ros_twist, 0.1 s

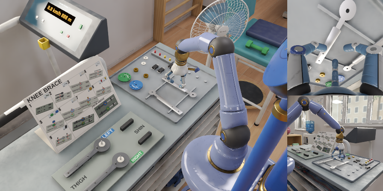R 497 -256 58, 0 0 -100, 2 100 0, 46, tips 0 -31 133, 27 16 132, -27 16 132. Base. Camera -87 742 1138, 44 -53 -72, -76 -65 1

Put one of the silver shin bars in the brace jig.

twist: {linear: {x: -0.001, y: -0.044, z: -0.031}, angular: {x: 0.00, y: 0.00, z: 0.00}}
gripper: {position: 0.047}
thumb: {thumb_x: 0.000, thumb_y: 0.000, thumb_z: 0.000}
index: {index_x: 0.000, index_y: 0.000, index_z: 0.000}
middle: {middle_x: 0.000, middle_y: 0.000, middle_z: 0.000}
cmd_vel: {linear: {x: 0.000, y: 0.000}, angular: {z: 0.00}}
